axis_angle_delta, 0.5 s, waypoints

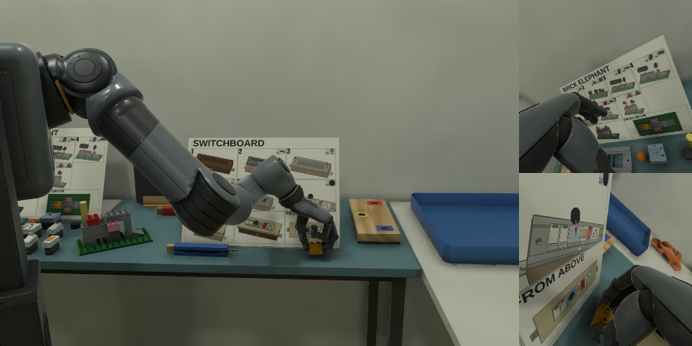R 134 -711 788, -1 1 -100, -37 -93 0, 25, tips 16 26 123, 25 67 125, 6 68 125, -13 41 59. L 604 -59 1044, 0 0 -100, -100 0 0, 96, tips 17 13 122, 29 -106 123, 6 -107 125, -18 -107 121. Base. Camera -830 -177 1286, 89 -36 -27, -38 -92 -3

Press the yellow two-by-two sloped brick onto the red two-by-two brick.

right position: 5.3 8.0 4.8; rotation: 0.00 0.01 1.00 12.9; gripper: 1.0; thumb: 0.6 3.9 -1.8; index: -0.2 -2.3 -0.8; middle: 0.0 -2.1 -0.9; ring: 0.0 0.2 -0.3
left position: 0.0 0.0 0.0
base: 0.0 0.0 0.0
